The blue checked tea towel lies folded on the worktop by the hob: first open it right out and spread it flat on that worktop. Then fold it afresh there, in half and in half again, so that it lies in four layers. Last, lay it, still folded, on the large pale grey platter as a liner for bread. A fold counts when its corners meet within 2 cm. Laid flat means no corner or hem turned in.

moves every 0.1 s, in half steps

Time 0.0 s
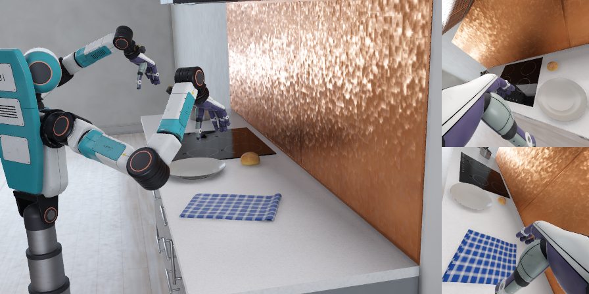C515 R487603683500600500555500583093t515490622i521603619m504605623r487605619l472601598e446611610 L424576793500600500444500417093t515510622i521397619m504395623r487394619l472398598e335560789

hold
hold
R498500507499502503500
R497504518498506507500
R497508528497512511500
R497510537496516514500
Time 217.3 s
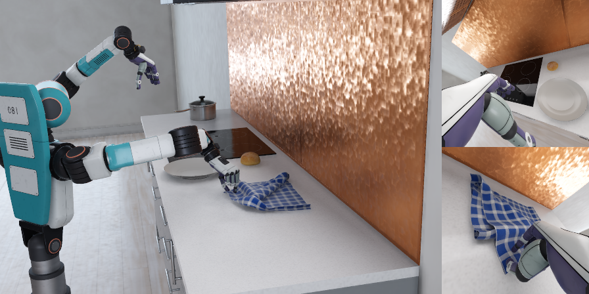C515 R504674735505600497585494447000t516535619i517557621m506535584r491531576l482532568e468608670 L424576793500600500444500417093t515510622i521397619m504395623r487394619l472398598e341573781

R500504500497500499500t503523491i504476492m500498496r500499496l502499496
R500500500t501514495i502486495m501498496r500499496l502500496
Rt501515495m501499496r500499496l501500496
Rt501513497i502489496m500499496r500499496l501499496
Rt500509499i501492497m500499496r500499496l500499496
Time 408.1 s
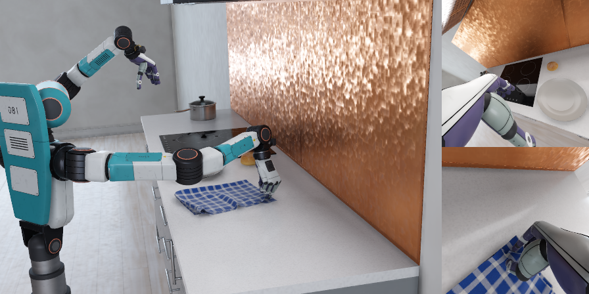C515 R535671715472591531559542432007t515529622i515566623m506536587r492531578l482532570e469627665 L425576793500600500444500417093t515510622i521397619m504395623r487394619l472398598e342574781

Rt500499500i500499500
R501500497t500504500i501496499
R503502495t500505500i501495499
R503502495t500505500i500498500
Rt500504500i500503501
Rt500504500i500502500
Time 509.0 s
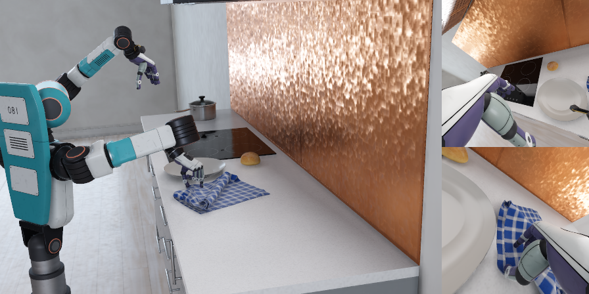C515 R467673755500600501598500478021t514520622i515575623m507536587r491532578l482532570e465603685 L424576793500600500444500417093t515510622i521397619m504395623r487394619l472398598e343575781

R499508498t502511498i501489499m500499497r500499497l501500498
Rt503521494i503480496m500498496r500499496l501499496
Rt504529490i504472492m500498496r500499496l502499496
Rt503523491i504477492m500498496r500499496l502499496
R499502503i502484494m500498496r500499496l502500496 L498498501
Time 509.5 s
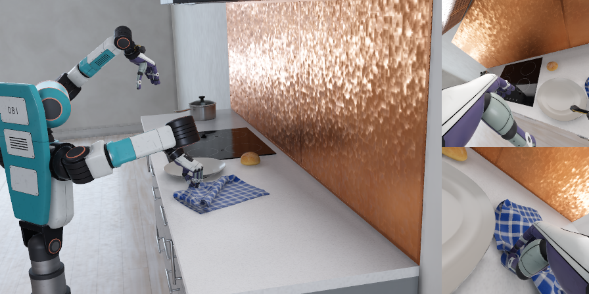C515 R468674755500600500598500478000t517540617i519555620m507534582r492530574l483531566e465603685 L424576793500600500444500417093t515510622i521397619m504395623r487394619l472398598e343575781

R499502503t501514494i501484494m500499496r500499496l501499496 L498498501
R500504500499500498500t501515494m500499496r500499496l501499496
Rt502513495i503486495m500499496r500499496l501500497
Rt501509497i501489496m500499496r500499496l501500497
R500506500t500504500i500494499m500499496r500499496
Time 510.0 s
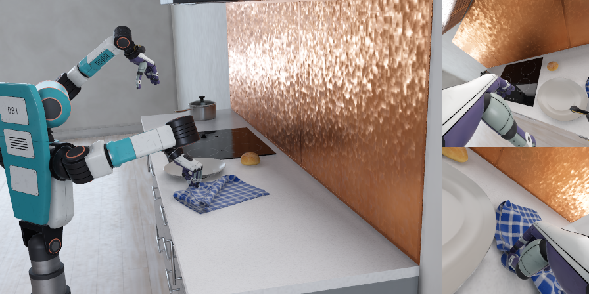C515 R467674755501600500598499478000t516541618i518556621m507532576r492529568l484530559e465603685 L424576793500600500444500417093t515510622i521397619m504395623r487394619l472398598e343575781

R499506498t499500501i499498500m500499496r500500496l500501498
Rt500502501i500497499m500500497r500500496
Rt500502502r500501498l500501501
Rt501510498i502488496m500501502r499501500l500500503
Rt502519492i504477491
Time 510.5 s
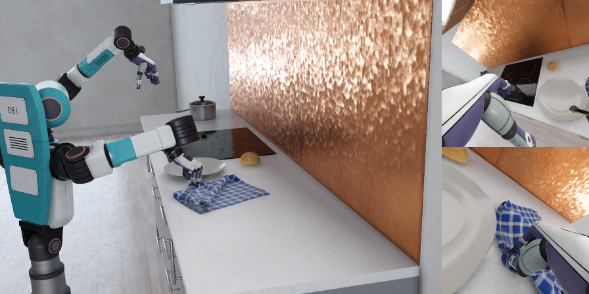C515 R467674755501600501598499478000t516542619i516558621m507532572r492529566l483531558e465603685 L424576793500600500444500417093t515510622i521397619m504395623r487394619l472398598e343575781

R501508497t504524488i506471487m500501500r500500498l501500501
Ri506471486m500500498r500500497l501500500
Rt504525487i506470486l501500499
Rm500500498r500500497
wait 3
R503492497m500500499
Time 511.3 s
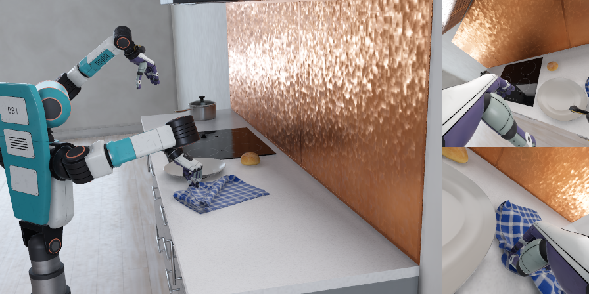C515 R467674755501600500598499478000t515543619i516557621m507533571r492529565l483531557e465603685 L424576793500600500444500417093t515510622i521397619m504395623r487394619l472398598e343575781

R507476496
R511460496
R515452493501502502500
R522448491499504503500
R527452491t504525487i506469485
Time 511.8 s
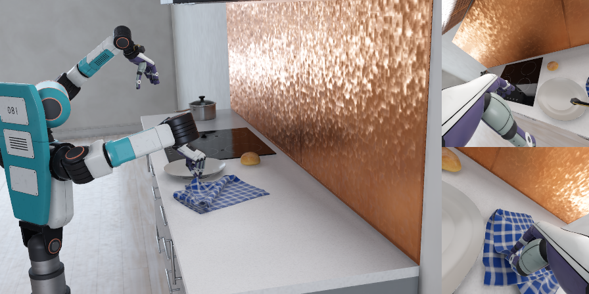C515 R472663754500600500597500477000t515543619i516558621m507533570r492529565l483531557e465600681 L424576793500600500444500417093t515510622i521397619m504395623r487394619l472398598e342575781

R517472494
R506490498 L500500500
R500498500
hold
hold
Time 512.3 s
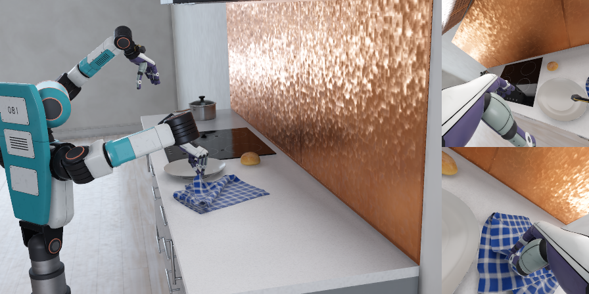C515 R473660753500600500597500476000t516543620i517558621m507533570r492529565l483531557e465599680 L424576793500600500444500417093t515510622i521397619m504395623r487394619l472398598e343575781

hold
hold
hold
hold
hold
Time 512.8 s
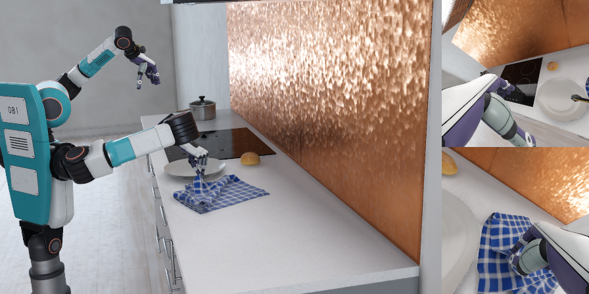C515 R473661753500600500597500476000t516543620i517558621m507533570r492529565l483531557e465599680 L425576793500600500444500417093t515510622i521397619m504395623r487394619l472398598e343575781

hold
hold
hold
hold
hold
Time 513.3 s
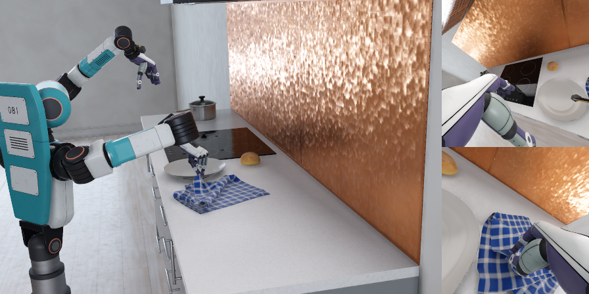C515 R473661753500600500597500477000t516543620i517558621m507533570r492529565l483531557e465599680 L425576793500600500444500417093t515510622i521397619m504395623r487394619l472398598e343575781

hold
hold
hold
hold
hold
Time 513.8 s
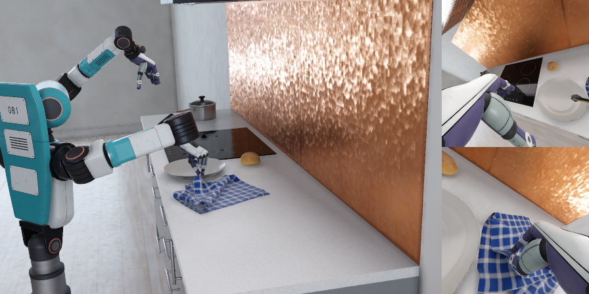C515 R473661753500600500597500477000t516543620i517558621m507533570r492529565l483531557e465599680 L424576793500600500444500417093t515510622i521397619m504395623r487394619l472398598e343575781

hold
hold
hold
hold
hold
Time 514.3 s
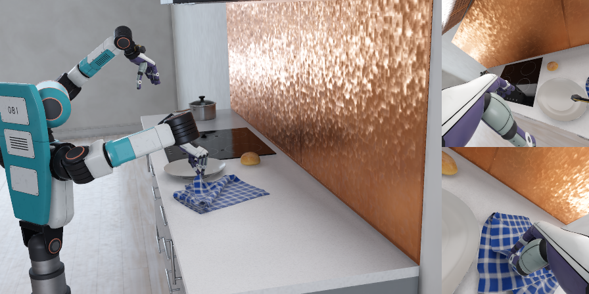C515 R473661753500600500597500476000t516543620i517558621m507533570r492529565l483531557e465599680 L425576793500600500444500417093t515510622i521397619m504395623r487394619l472398598e343575781

hold
hold
hold
hold
hold
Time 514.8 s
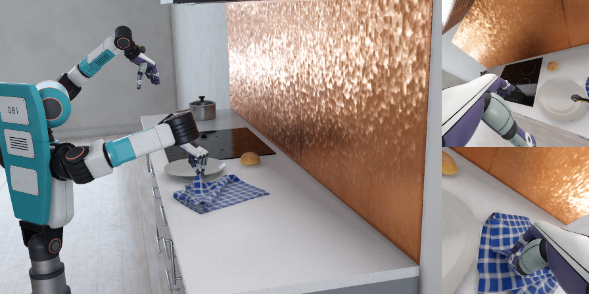C515 R473661753500600500597500476000t516543620i517558621m507533570r492529565l483531557e465599680 L425576793500600500444500417093t515510622i521397619m504395623r487394619l472398598e343575781

hold
hold
hold
R496498499
hold
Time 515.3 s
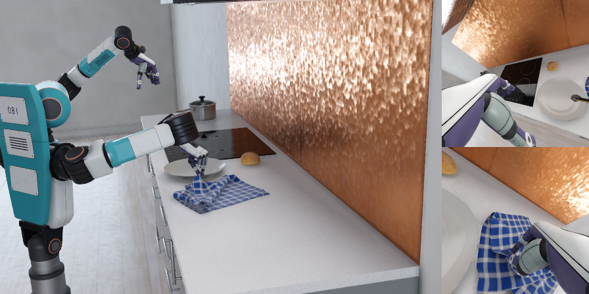C515 R473660753500600500597500476000t516543620i517558621m507533570r492529565l483531557e465599679 L424576793500600500444500417093t515510622i521397619m504395623r487394619l472398598e343575781

R499500503
hold
hold
hold
R524476490502504506500e500492481
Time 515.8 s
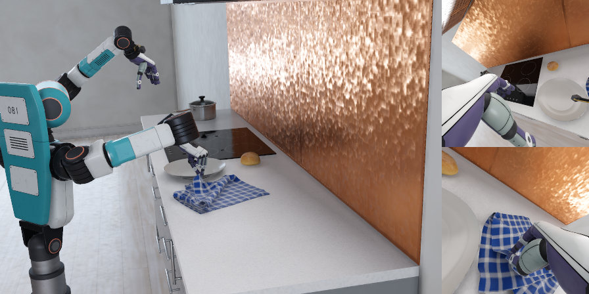C515 R473660753499600500597501477000t516543620i517558621m507533570r492529565l483531557e465599680 L424576794500600500444500417093t515510622i521397619m504395623r487394619l472398598e343575781

R550454480503506510500e501488464
R563448473504508511500e502492460 L501498496
R565454473504508511500e502496466
R568462476504508511500
R570468475504508511500
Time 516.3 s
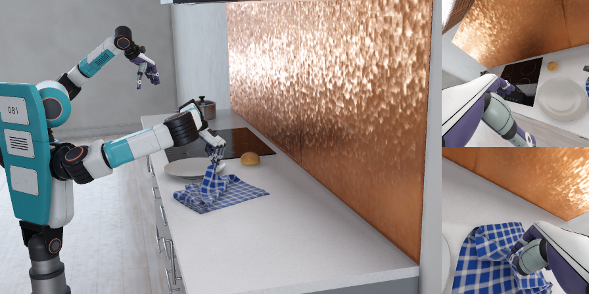C515 R489649748489599503595511470000t515543620i517558621m507533570r492529565l483531557e465597671 L424576793500600500444500417093t515510622i521397619m504395623r487394619l472398598e343575781

R573480472504508511500
R575494472504508513500
R575508473504508513500
R574518474506508511500e504512501
R567530474506508511500e503510501
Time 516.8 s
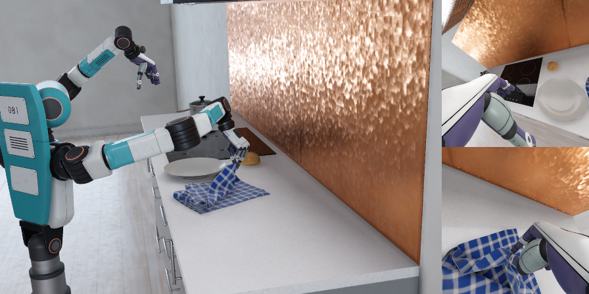C515 R511649740476597509589526463000t515543620i517557621m507533570r492529565l483531557e466601668 L424576793500600500444500417093t515510622i521397619m504395623r487394619l472398598e343575781

R562540476505508509500
R551544481502506508500
R537542486502504506500
R528542489503504503500
R522538491503504503500
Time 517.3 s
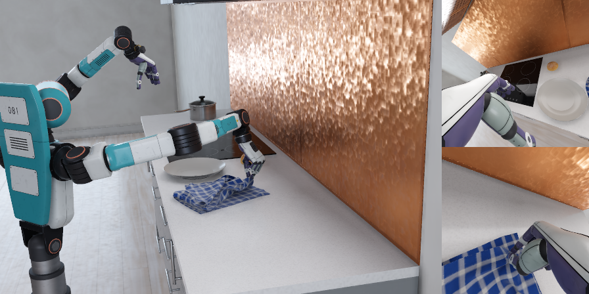C515 R522661735470594514585533460000t515543620i517557621m507533570r492529565l483531557e467606670 L424576793500600500444500417093t515510622i521397619m504395623r487394619l472398598e343575781

R513522496
R504506499
hold
hold
hold
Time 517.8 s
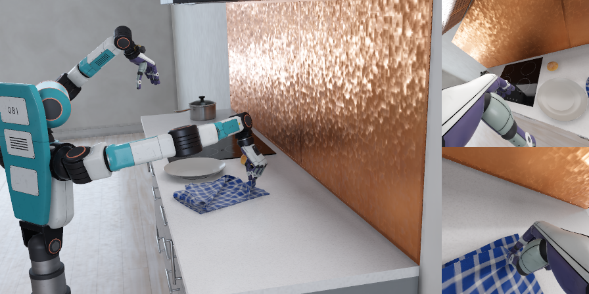C515 R524663735469594514585534460000t515543620i517557621m507533570r492529565l483531557e468607671 L424576793500600500444500417093t515510622i521397619m504395623r487394619l472398598e343575781

hold
hold
hold
Rt504526486
hold
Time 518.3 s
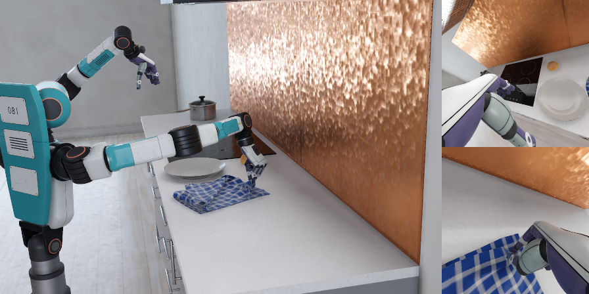C515 R523663735470594514585533460000t515543620i517557621m507533570r492529565l483531557e468607671 L424576793500600500445500417093t515510622i521397619m504395623r487394619l472398598e342575781

R500500500
hold
R499498498
hold
hold
hold
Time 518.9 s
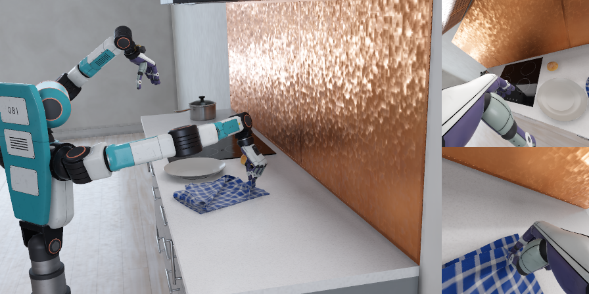C515 R524663735470594514585533460000t515543620i517557621m507533570r492529565l483531557e468607671 L425576793500600500444500417093t515510622i521397619m504395623r487394619l472398598e343575781

hold
hold
hold
hold
hold
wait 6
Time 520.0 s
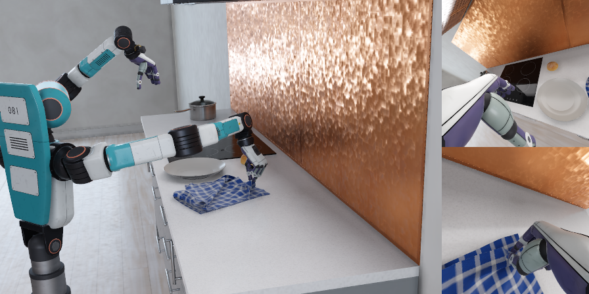C515 R524663735470594514585534459000t515543620i517557621m507533570r492529565l483531557e468607671 L425576793500600500444500417093t515510622i521397619m504395623r487394619l472398598e343575781

hold
hold
hold
hold
hold
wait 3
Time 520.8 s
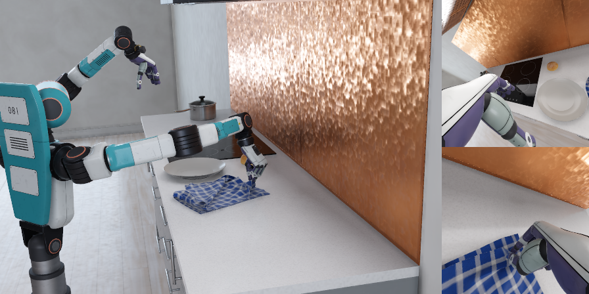C515 R524663735470594514585534460000t515543620i517557621m507533570r492529565l483531557e468607671 L425576793500600500444500417093t515510622i521397619m504395623r487394619l472398598e343575781

R476480512498498494500
R452462522497496490500 L495498497
R443454525494496489500
R443460527494496489500e494472500 L499500503
R441470532495494491500 L501500502
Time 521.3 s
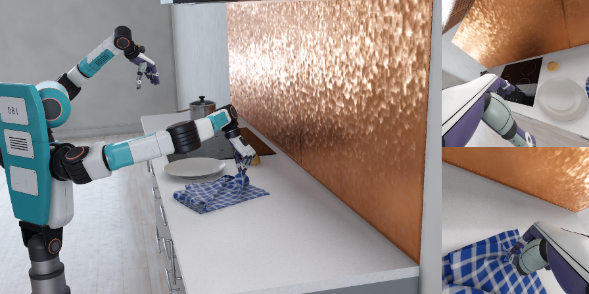C515 R513655740477597510589525461000t515543620i517557621m507533570r492529565l483531557e467603669 L424576793500600500444500417093t515510622i521397619m504395623r487394619l472398598e343575781

R439478532495492491500
R437486533496492489500
R435490532496490489500
R436496529496490489500
R438502529494492489500e494486521
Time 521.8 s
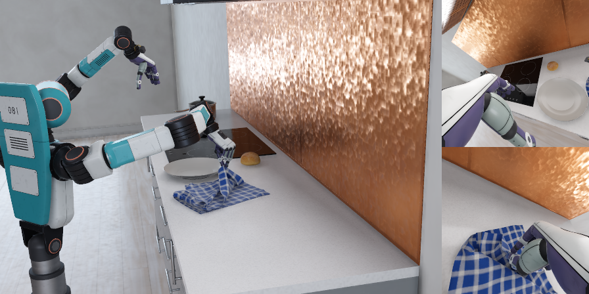C515 R496651749487599505594514468000t515543620i517557621m507533570r492529565l483531557e466599673 L424576793500600500444500417093t515510622i521397619m504395623r487394619l472398598e343575781

R442512529494492489500e493486525
R447520530497492490500e495492529
R450528529497492490500
R454530527497492490500
R459532524498494492500
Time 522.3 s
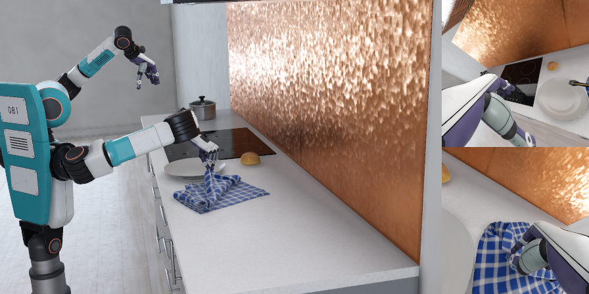C515 R482657757497600500597503475000t515543620i517557621m507533570r492529565l483531557e464598681 L424576793500600500444500417093t515510622i521397619m504395623r487394619l472398598e343575781

R471532520499496496500
R480534517
R487532513
R494518506
hold
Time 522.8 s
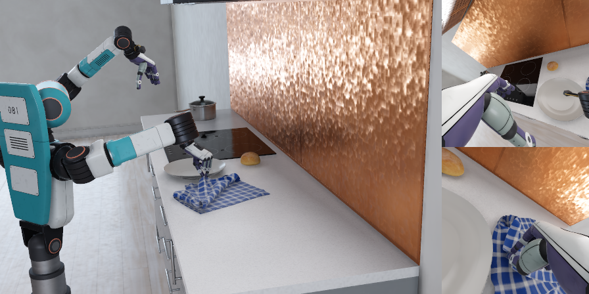C515 R477666761499600499597501476000t515543620i517557621m507533570r492529565l483531557e464601687 L424576793500600500444500417093t515510622i521397619m504395623r487394619l472398598e343575781

R500498500
hold
hold
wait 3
R499498498499500498500
hold
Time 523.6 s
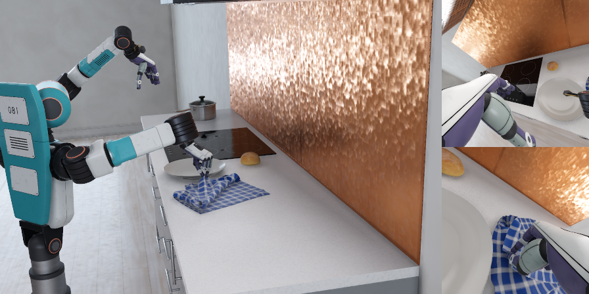C515 R477665761500600499597500476000t515543620i517557621m507533570r492529565l483531557e464601687 L424576793500600500444500417093t515510622i521397619m504395623r487394619l472398598e343575781

hold
R500500500
hold
hold
hold
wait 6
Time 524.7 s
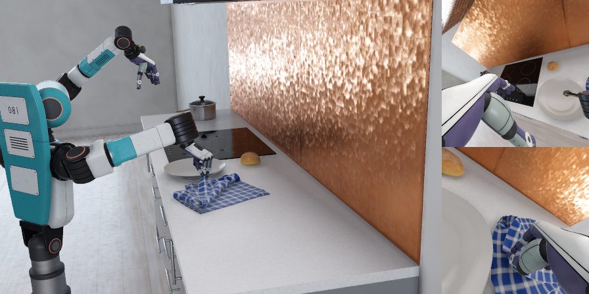C515 R477666761500600499597500476000t515543620i517557621m507533570r492529565l483531557e464601687 L424576793500600500444500417093t515510622i521397619m504395623r487394619l472398598e343575781

L499498498
hold
L502500499
hold
hold
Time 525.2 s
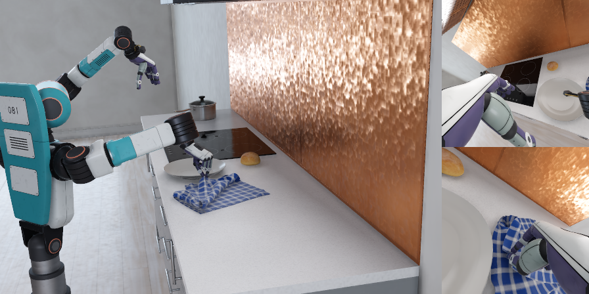C515 R477666761500600499597500476000t515543620i517557621m507533570r492529565l483531557e464601687 L424576793500600500444500417093t515510622i521397619m504395623r487394619l472398598e343575781

hold
hold
R496498501
hold
hold
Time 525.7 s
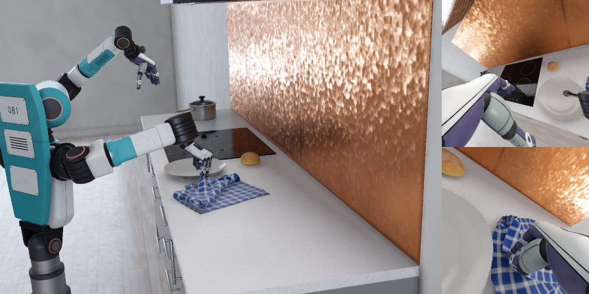C515 R477666761500600499597500476000t515543620i517557621m507533570r492529565l483531557e464601687 L424576793500600500444500417093t515510622i521397619m504395623r487394619l472398598e343575781

R500500500
hold
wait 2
R491506490502506499500
R482514483502510499500e499496498
R479518481499510498500
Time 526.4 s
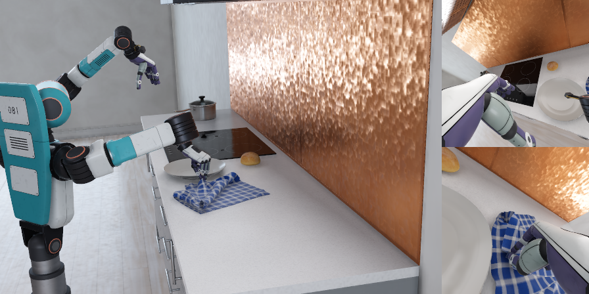C515 R475668759500600500596500472000t515543620i517557621m507533570r492529565l483531557e464600687 L424576793500600500444500417093t515510622i521397619m504395623r487394619l472398598e343575781

R481518485499508498500
R484520488
R489516493
R491510497t503519490i504477490m500500504r499500502l500500502
R492504501t501506498i501490497m500501511r500499506l500500506
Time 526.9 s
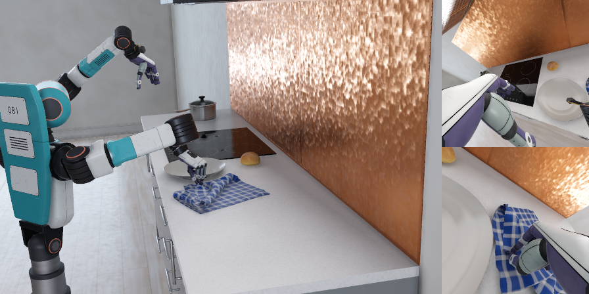C515 R472672757501600500595499469000t515542620i517557621m507533571r492529565l483531557e464602687 L424576793500600500444500417093t515510622i521397619m504395623r487394619l472398598e343575781

R492500502t500492501i499503500m500503511r499502510l499501511
R492500501t500494502i500502501m500503512r499502507l500501507
R492500501t500490501i499507501r499502505l500501504
R494500502t500492501i499507502r500501503l500501502
R494500502t500491500i499508501l500501502
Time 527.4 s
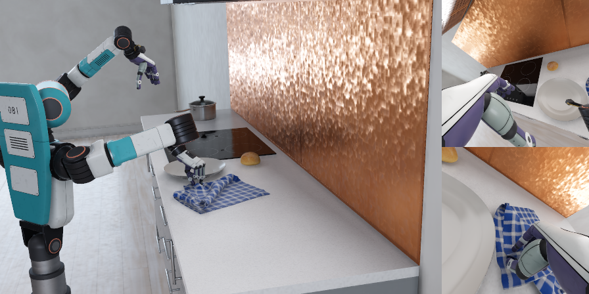C515 R470672758501600500595499469004t515531622i516564622m507536586r491531577l482532567e464602689 L424576793500600500444500417093t515510622i521397619m504395623r487394619l472398598e343575781

R492500502t500499500i500501500r500500502l500501504
R492498501t500499500i500502500r500500501 L497498499
R492498501t500496500i500504500l500500502
R492500502t500492500i500508500l500500501 L501500502
R493498504 L500500500
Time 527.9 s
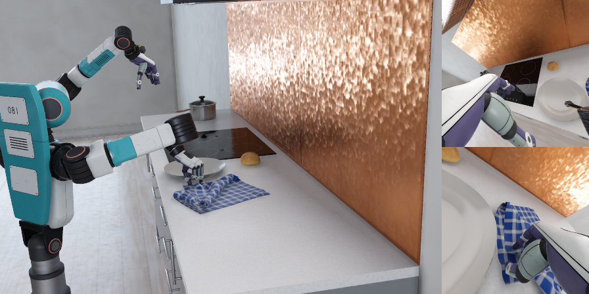C515 R468672758501600500595499469014t515524622i516571623m507536586r491531578l482532570e464602689 L424576793500600500444500417093t515510622i521397619m504395623r487394619l472398598e343575781

R496482501
R498466501
R499448498i499501500
R503440497500498500500t500503500i499502500
R513450496500488500500t500506500i500498500
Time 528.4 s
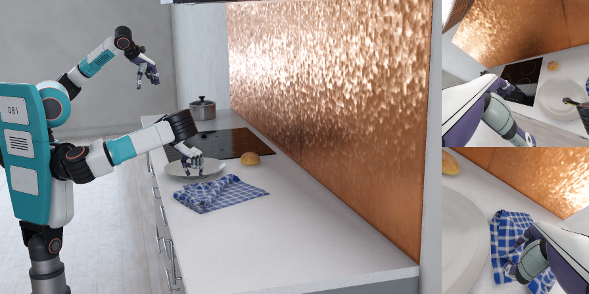C515 R468661758501600500596499471017t515523622i515574623m507536586r491531578l482532570e463598688 L424576793500600500444500417093t515510622i521397619m504395623r487394619l472398598e343575781

R524468496500478500500i500494500e502484468
R530480496500470500500t500505500i500492500
R535486497500466500500t500506498i500496500r500500499 L500498500
R537490497500466500500t499500500i500502500
R539492496500466500500t500500501i500501500
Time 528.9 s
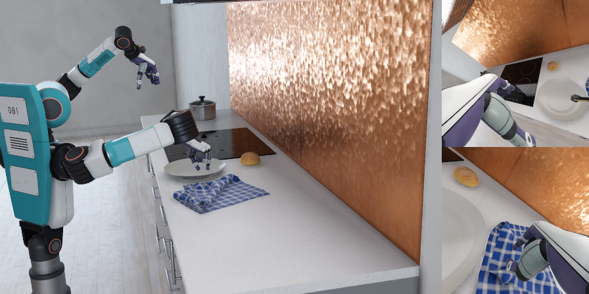C515 R477656757500600500600500500007t515530621i515569623m507536586r491531578l482532570e465597677 L424576793500600500444500417093t515510622i521397619m504395623r487394619l472398598e343575781

R538492494500466500500t500502500i500496500
R536490495502466499500t502514495i502484497m500499497r500499496l501500498
R537490497502466499500t500499500i500501500m499501501r500500499l500500501
R537490497499466498500t500497501i500504501
R534494495500466500500t499493502i499506501m500501502r500500501e502508466
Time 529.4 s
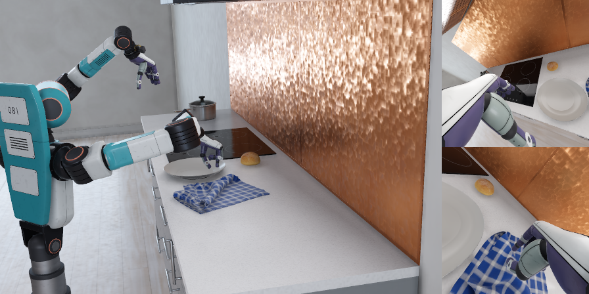C515 R487654756501600499596499530003t515533621i516565622m506536586r491531577l482532570e466601666 L424576793500600500444500417093t515510622i521397619m504395623r487394619l472398598e343575781

R534494495502466499500t500499501i500503500e501510464
R534496495502466499500t500503501i500499500e501512470
R530500496500466500500
R528500497500466500500
R528502497500466500500i500497500
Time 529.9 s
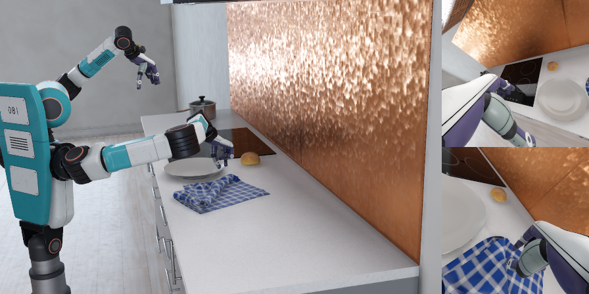C515 R496654755500600500579500562002t515534622i516565623m506536587r491531578l482532570e467604658 L424576793500600500444500417093t515510622i521397619m504395623r487394619l472398598e343575781

R527504498500464500500t500502499i500499500
R526506496500466500500t500507497i501493499m500499498r500500498l501500499
R524506496500466500500t499500500i500498500m499500500r500500499l501501500
R524506496500466500500t500502499i500497499m500500499l501500500
R524508496500466500500t500496501i500501500m500500501l500500501
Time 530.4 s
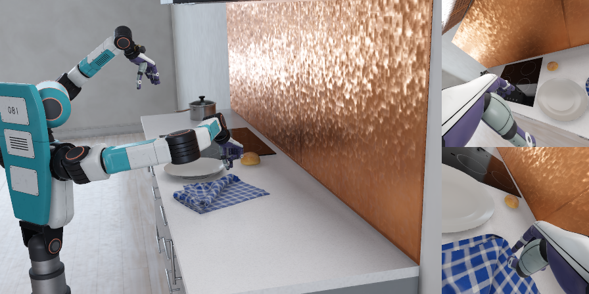C515 R503656755500600500557500582000t515537621i516560622m506536586r491531578l482532570e467608655 L424576793500600500444500417093t515510622i521397619m504395623r487394619l472398598e343575781

R524510496500466500500
R522508497502464499500
R522508497500464500500e501504510
R524508496500466500500
R522506497500468500500
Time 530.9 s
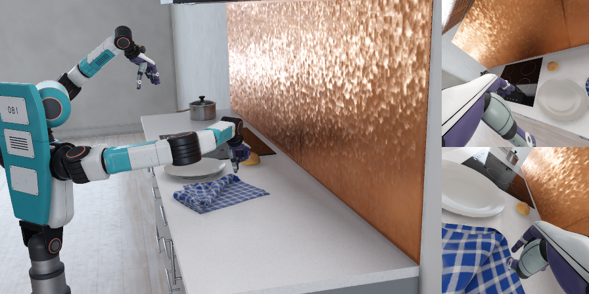C515 R510659754500600500525500597000t515534622i516561622m506536587r491531578l482532570e468610658 L424576793500600500444500417093t515510622i521397619m504395623r487394619l472398598e343575781

R512504498499480498500
hold
hold
L497498499
hold
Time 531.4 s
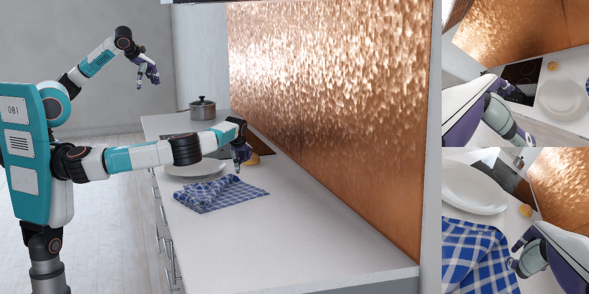C515 R511659754501600500519500598000t515534622i516561622m506536587r491531578l482532570e468611660 L424576794500600500444500417093t515510622i521397619m504395623r487394619l472398598e343575781

hold
R499498498
hold
hold
hold
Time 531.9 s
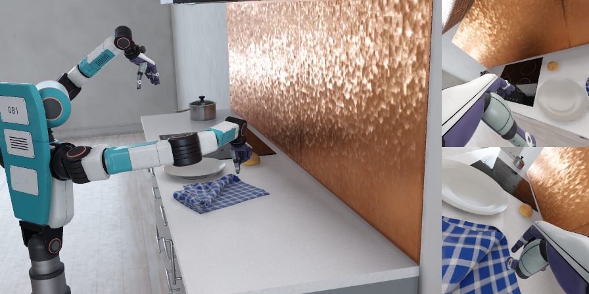C515 R511659754501600500519500598000t515534622i516561622m506536587r491531578l482532570e468611660 L424576793500600500444500417093t515510622i521397619m504395623r487394619l472398598e343575781

hold
hold
hold
hold
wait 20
R513524508513500500500
